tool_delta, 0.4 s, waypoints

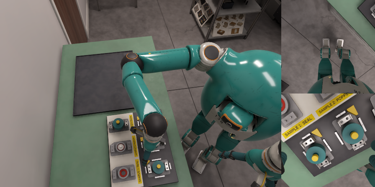R 42 746 211, -1 100 0, 35 0 94, 116, tips 0 -67 146, 12 66 147, -12 66 147. L 324 608 97, 0 100 0, -76 0 65, 126, tips 0 75 145, 12 -74 147, -12 -74 147. Base. Camera 916, 0 85 53, 100 -1 0

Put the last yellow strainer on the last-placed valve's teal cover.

R572552464499500500504t500498499i500502500m500501500 L500500501
